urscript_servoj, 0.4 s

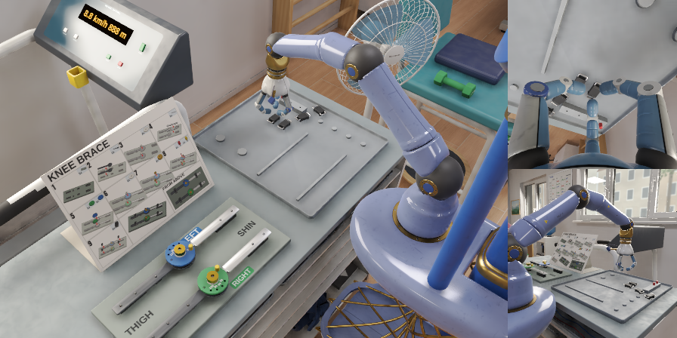R joints 4 47 -7 67 6 66 -10, 636 -73 90, 0 0 -100, 100 0 0, 24, tips 0 -20 133, 18 10 132, -17 10 132. Torso joints 538. Base. Camera -129 949 1138, 44 -53 -72, -76 -65 1
servoj([0.0637, 0.8243, -0.1179, 1.1733, 0.0992, 1.1502, -0.1827])
rq_move(212)
set_thumb([0.000, -0.020, 0.133])
set_index([0.018, 0.010, 0.132])
set_middle([-0.017, 0.010, 0.132])
set_torso([0.538])
set_base([0.000, 0.000, 0.0000])

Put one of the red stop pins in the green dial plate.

servoj([0.0600, 0.8235, -0.1196, 1.1749, 0.0962, 1.1487, -0.1799])
set_thumb([0.000, -0.019, 0.133])
set_base([0.000, -0.043, -0.0003])
